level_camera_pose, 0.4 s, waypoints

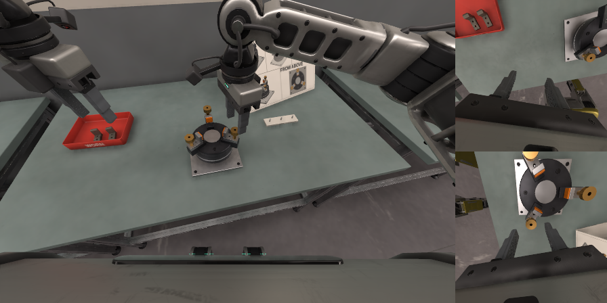R 22 278 291, 1 100 1, -42 0 91, 54. L -277 214 247, 0 100 0, 97 0 -24, 60. Base. Head 0 55. Camera 1303, 0 82 57, 100 0 0
R505569323501600501458500591054 L431553312500600500597500476060 B500500500 E500500

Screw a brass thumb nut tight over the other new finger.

R516559321501600501458500591065
